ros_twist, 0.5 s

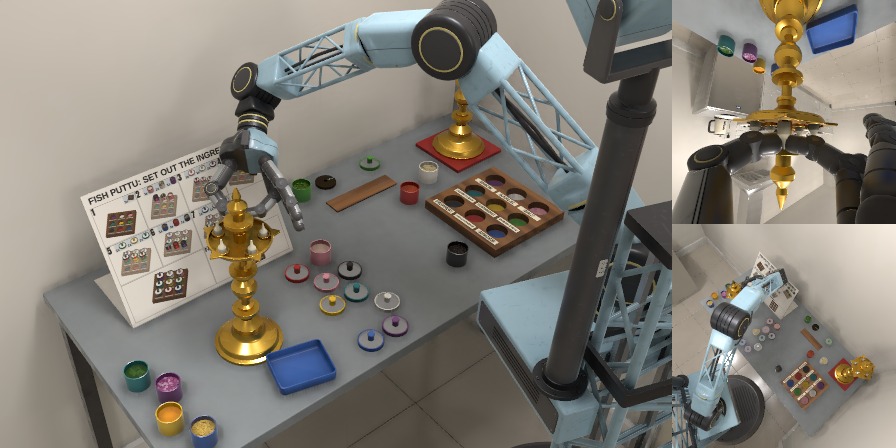R 434 617 306, -78 34 -53, -40 -92 0, 0, tips 0 -14 158, 30 108 169, 0 10 159, -30 109 169. Base. Camera -792 842 1284, 74 -25 -63, -32 -95 0

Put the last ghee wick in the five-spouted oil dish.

twist: {linear: {x: 0.001, y: -0.001, z: 0.001}, angular: {x: 0.04, y: 0.13, z: 0.00}}
gripper: {position: 0.000}
thumb: {thumb_x: 0.000, thumb_y: 0.000, thumb_z: 0.000}
index: {index_x: 0.000, index_y: 0.003, index_z: -0.001}
middle: {middle_x: 0.000, middle_y: 0.000, middle_z: 0.000}
ring: {ring_x: 0.000, ring_y: 0.005, ring_z: -0.003}
cmd_vel: {linear: {x: 0.000, y: 0.000}, angular: {z: 0.000}}
